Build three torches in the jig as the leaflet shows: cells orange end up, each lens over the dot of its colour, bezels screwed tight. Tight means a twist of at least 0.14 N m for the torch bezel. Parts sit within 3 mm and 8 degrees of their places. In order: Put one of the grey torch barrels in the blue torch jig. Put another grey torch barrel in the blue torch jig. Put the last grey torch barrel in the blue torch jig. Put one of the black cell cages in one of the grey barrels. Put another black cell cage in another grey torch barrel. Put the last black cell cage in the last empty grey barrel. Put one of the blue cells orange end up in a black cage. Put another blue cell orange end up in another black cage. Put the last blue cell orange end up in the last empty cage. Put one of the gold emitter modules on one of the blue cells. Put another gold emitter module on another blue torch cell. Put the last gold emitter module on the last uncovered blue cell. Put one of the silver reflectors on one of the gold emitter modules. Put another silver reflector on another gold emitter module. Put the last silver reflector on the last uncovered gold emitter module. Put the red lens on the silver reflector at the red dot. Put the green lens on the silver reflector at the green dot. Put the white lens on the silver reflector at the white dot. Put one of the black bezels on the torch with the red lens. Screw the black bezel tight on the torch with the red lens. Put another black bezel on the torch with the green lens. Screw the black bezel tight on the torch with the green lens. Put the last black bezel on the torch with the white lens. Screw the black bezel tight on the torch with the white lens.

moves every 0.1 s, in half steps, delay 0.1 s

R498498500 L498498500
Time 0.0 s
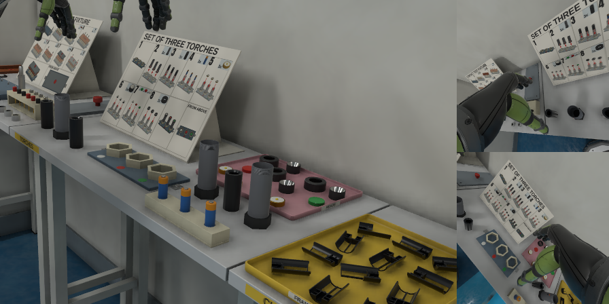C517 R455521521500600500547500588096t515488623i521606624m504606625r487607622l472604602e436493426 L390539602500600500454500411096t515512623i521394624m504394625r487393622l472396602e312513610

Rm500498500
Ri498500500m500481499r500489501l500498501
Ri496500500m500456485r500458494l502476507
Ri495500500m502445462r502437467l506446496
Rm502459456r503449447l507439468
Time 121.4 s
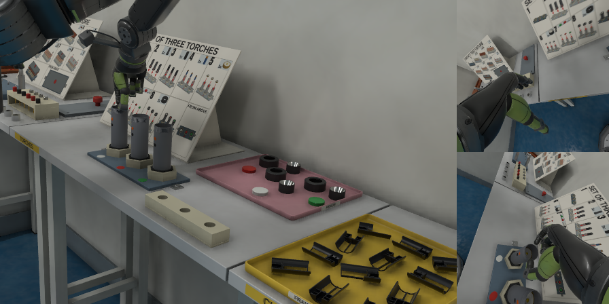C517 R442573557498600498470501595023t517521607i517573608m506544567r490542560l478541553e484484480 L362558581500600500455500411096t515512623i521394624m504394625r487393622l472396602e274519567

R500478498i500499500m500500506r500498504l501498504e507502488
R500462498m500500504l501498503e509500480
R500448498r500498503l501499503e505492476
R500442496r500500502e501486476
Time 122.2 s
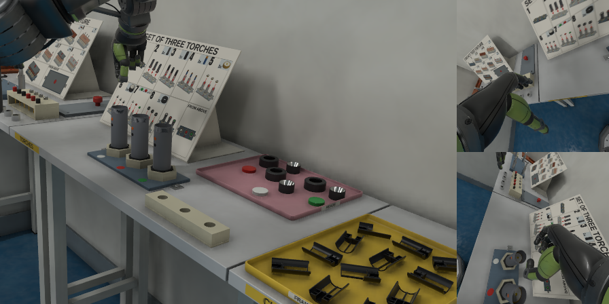C517 R441557557498600498470501595022t517521607i517572608m506544574r490540565l479539559e485481473 L362558581500600500455500411096t515512623i521394624m504394625r487393622l472396602e274519567

Rr500500501
hold
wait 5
R502498500
R506498500502502498500
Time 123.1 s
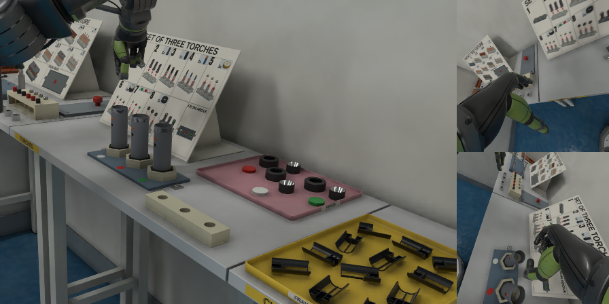C517 R442556557498600498470501595022t517521607i517572608m506544574r490540566l479539559e485481472 L362558581500600500455500411096t515512623i521394624m504394625r487393622l472396602e274519567

R516494497502504498500
R528490497502506496500
R540488496502508494500e499490482
R550486495504510492500e497484476
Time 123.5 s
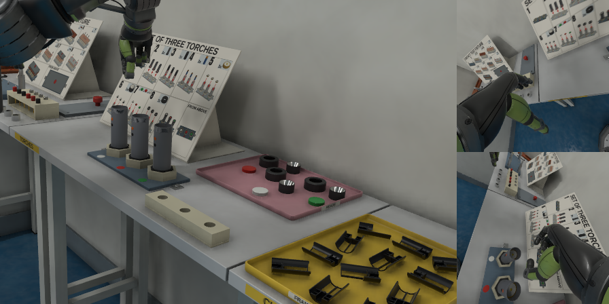C517 R449554557502600500475501597022t517521607i517572608m506544574r490540566l479539559e486479470 L362558581500600500455500411096t515512623i521394624m504394625r487393622l472396602e274519567

R562482493504512492500e498486470
R571478488503514490500e498486464
R579474484503518490500e498484460
R589470479505520488500e498486454
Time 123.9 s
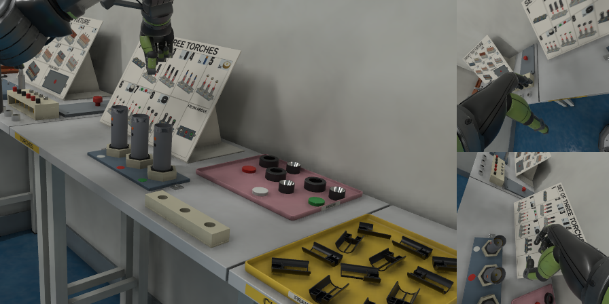C517 R464550555508600502485500599022t517521607i517572608m506544574r490540566l479539559e485476461 L362558581500600500455500411096t515512623i521394624m504394625r487393622l472396602e274519567

R597466475505522488500e495486450
R600466467505524490500e495490446
R604464459505524490500e495492442
R606464450505526490500e495496438
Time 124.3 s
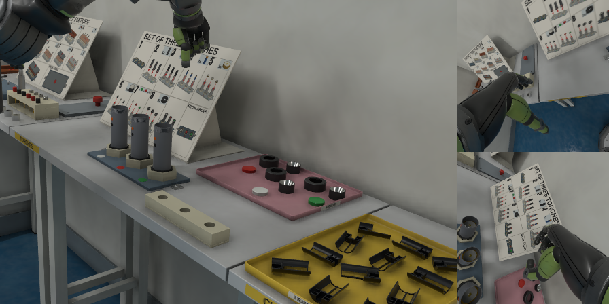C517 R486543548517598504503495600022t517521607i517572608m506544574r490540566l479539559e484474449 L362558581500600500455500411096t515512623i521394624m504394625r487393622l472396602e274519567

R605466442506528492500e493502436
R605470434506528494500e493506434
R600476429506528496500e493512434
R596482423506528496500e493516436
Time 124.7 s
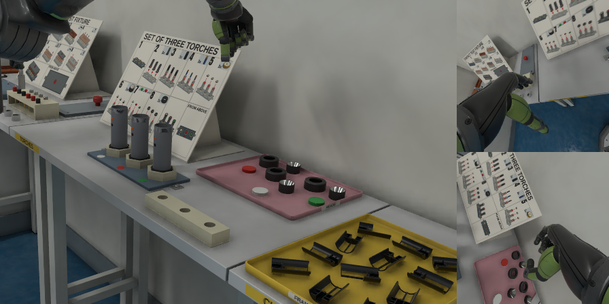C517 R510537534522597505523490597022t517521607i517572608m506544574r490540566l479539559e483476434 L362558581500600500455500411096t515512623i521394624m504394625r487393622l472396602e274519567

R590492419506526500500e495524436
R582498420506526502500e495530440
R574510420506524504500e497538446
R564520425506522506500e497542450
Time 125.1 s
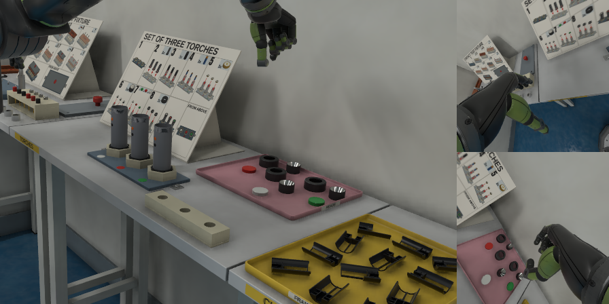C517 R528537516521597506542485590022t517521607i517572608m506544574r490540566l479539559e482484420 L362558581500600500455500411096t515512623i521394624m504394625r487393622l472396602e274520567

R553530431504520508500e500546456
R543538440503518510500e502550464
R535544450503514510500e505552472
R528550460503510510500e507552480
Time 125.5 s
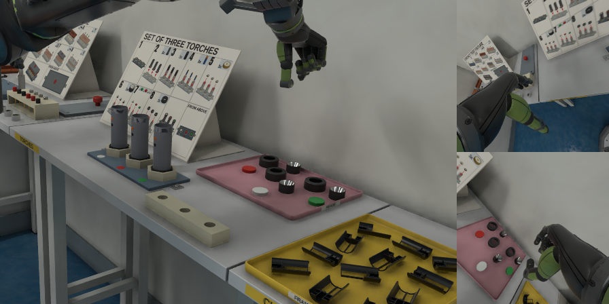C517 R539545502515599508555485582022t517521607i517572608m506544574r490540566l479539559e483495412 L362558581500600500455500411096t515512623i521394624m504394625r487393622l472396602e274519567

R519554473503508510500e507552486
R511556483501506510500e510552493
R506554496501502510500e512550501
R502550504501500510500e512548505
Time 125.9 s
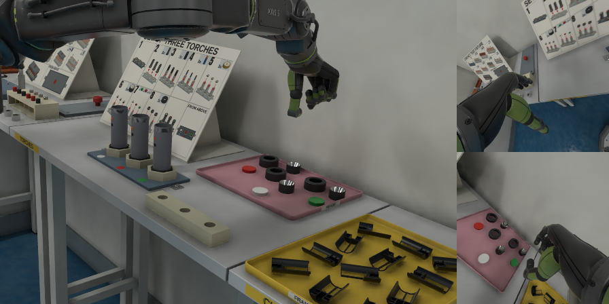C517 R542558498507599509559488580022t517521607i517572608m506544574r490540566l479539559e485506410 L362558581500600500455500411096t515512623i521394624m504394625r487393622l472396602e274519567

R497548510499498510500e515544513
R495542518498496508500e515536517
R493538522496496504500e517532519
R491534524496494504500e515526521
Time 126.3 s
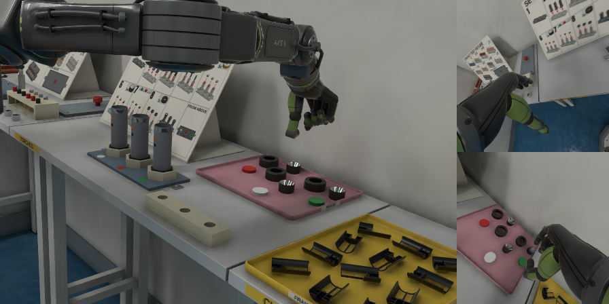C517 R541569501500600508558493581022t517521607i517572608m506544574r490540566l479539559e488515414 L362558581500600500455501411096t515512623i521394624m504394625r487393622l472396602e274519567

R489528527496492502500e515520523
R489524527496492502500e513516523
R491516526496494500500
R493512524496494500500
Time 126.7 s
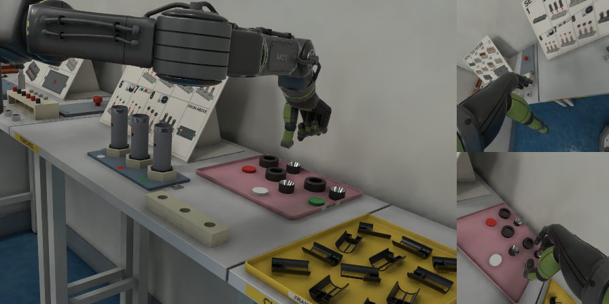C517 R540575507498600505553497585022t517521607i517572608m506544574r490540566l479539559e491519419 L362558581500600500455500411096t515512623i521394624m504394625r487393622l472396602e274519567

R493510524496494498500
R493506522496494498500
R495502518498494498500e507502516
R497500514498494498500e507500514
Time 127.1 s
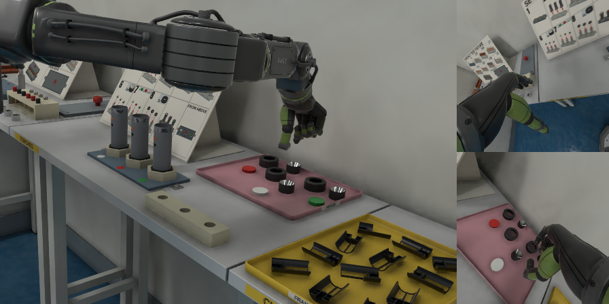C517 R539577512498600502549499587022t517521607i517572608m506544574r490540566l479539559e493521424 L362558581500600500455500411096t515512623i521394624m504394625r487393622l472396602e274519567

R497500512498496498500
R497500510498498498500
R498496506498498498500
R498496502498498498500
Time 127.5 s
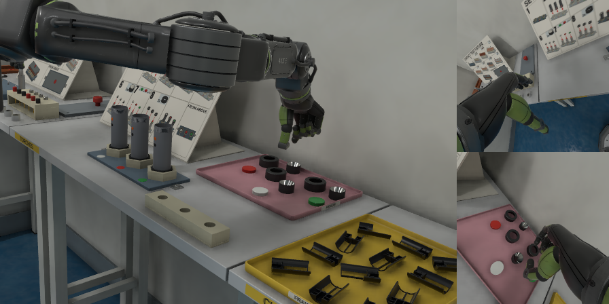C517 R539577514500600500547500588022t517521607i517572608m506544574r490540566l479539559e493521426 L362558581500600500455500411096t515512623i521394624m504394625r487393622l472396602e274519567

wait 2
R498496500
R498498500t500497500i500503500
R498508500500496500500
R496518500500492500500
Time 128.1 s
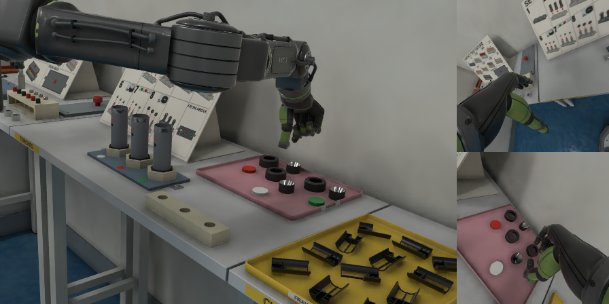C517 R539578514500600500545500589025t517519607i517574608m506544574r490540566l479539559e494522427 L362558581500600500455500411096t515512623i521394624m504394625r487393622l472396602e274519567

R496526500500482498500
R498532500500474498500
R498532500502470500500
R498532498502470500500
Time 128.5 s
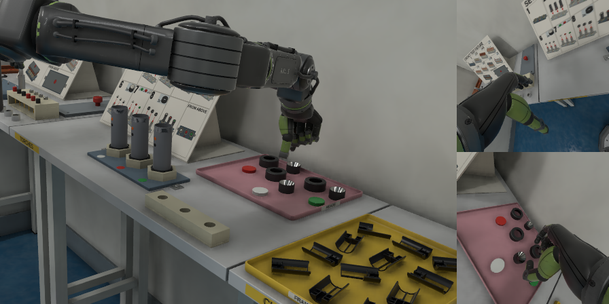C517 R539584515501600500532500595026t517518607i517575608m506544574r490540566l479539559e494524429 L362558581500600500455500411096t515512623i521394624m504394625r487393622l472396602e274519567

R496532498500470500500
R496532498500470500500
R498526500500476500500
R498522500500486498500
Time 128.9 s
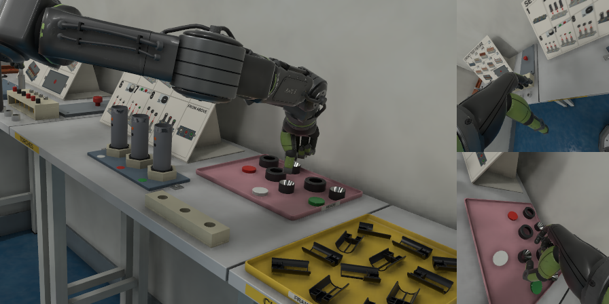C517 R538592515500600500508500600026t517518607i517575608m506544574r490540566l479539559e495527433 L362558581500600500455500411096t515512623i521394624m504394625r487393622l472396602e274519567

R496512500500492498500
hold
R498496498500500500500
hold
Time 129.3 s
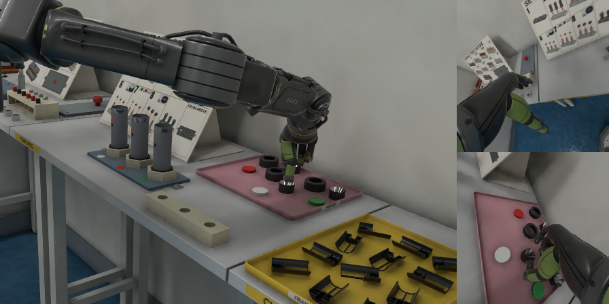C517 R538594515500600500504500600026t517518607i517575608m506544574r490540566l479539559e495528434 L362558581500600500455500411096t515512623i521394624m504394625r487393622l472396602e274519567

hold
hold
R498496498
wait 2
R500508498
R502520498
R502524498
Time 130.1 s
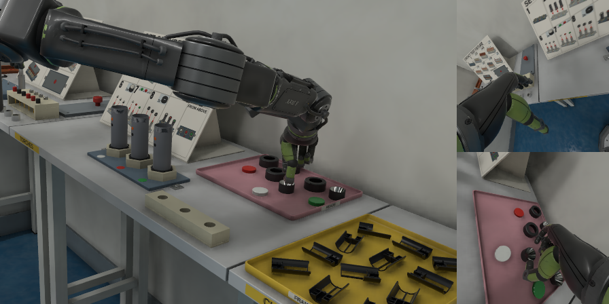C517 R539597515500600500505500600026t517518607i517575608m506544574r490540566l479539559e495529434 L362558581500600500455500411096t515512623i521394624m504394625r487393622l472396602e274519567

R500520498t500505500i500495500
R498512498
R496504500i500495500
Ri500495500
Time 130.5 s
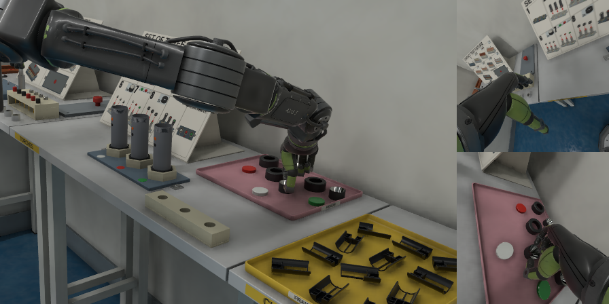C517 R539600515500600500505500600019t517523607i517570608m506544574r490540566l479539559e495530435 L362558581500600500455500411096t515512623i521394624m504394625r487393622l472396602e274519567

hold
R498496498t500497499i500499499
Rt500500499i500498498m500500498r500500499l500500499
Rt500502499i501497498m500500497r500500497l501500497
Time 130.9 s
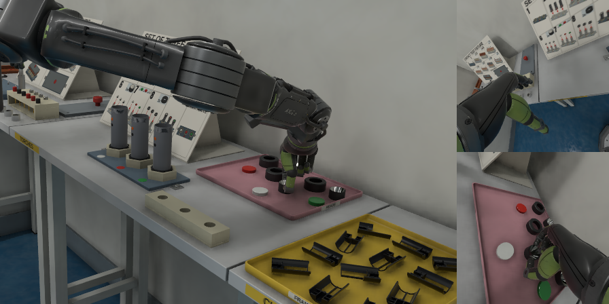C517 R539600515500600500505500600020t517521606i517568607m506544574r490540566l479539559e495530435 L362558581500600500455500411096t515512623i521394624m504394625r487393622l472396602e274519567

Ri501496499m500500497
Rt501504499i501495499m500500497r500500497l501501497
Rm500500497r500500497l501500497
R498492498t500504499i500494499m500500497l500500498
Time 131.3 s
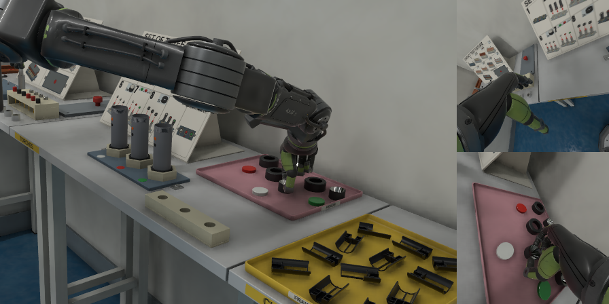C517 R539600514500600500504500600017t517524606i518567607m506544569r491540561l480539555e495530435 L362558581500600500455500411096t515512623i521394624m504394625r487393622l472396602e274519567

R498482498m500500497r500500497l500500498
R494466500m500500497r500500497l500500498
R484450501500498500500
R462436504500494500500i501494498m500500497r499501498l500501498
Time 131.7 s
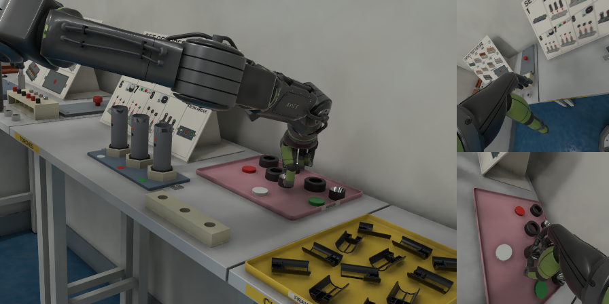C517 R538594515500600500504500600017t517524607i517567608m506544566r491540559l479539553e495528433 L362558581500600500455500411096t515512623i521394624m504394625r487393622l472396602e274519567

R440432505500490500500
R422436508500488500500
R412444509500486500500m500501498r500501499l500501499
R406450509500484500500
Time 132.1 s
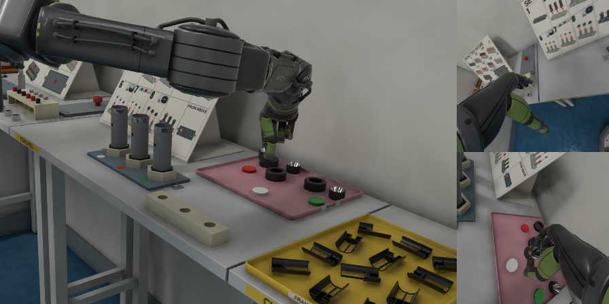C517 R522581516501600500495500600017t517524607i517567608m506544564r490541557l479540552e493522426 L362558581500600500455500411096t515512623i521394624m504394625r487393622l472396602e274519567

R402454509500484502500
R402456509500484502500r500501499l500501500
R402456511500486502500
R402458511500486502500
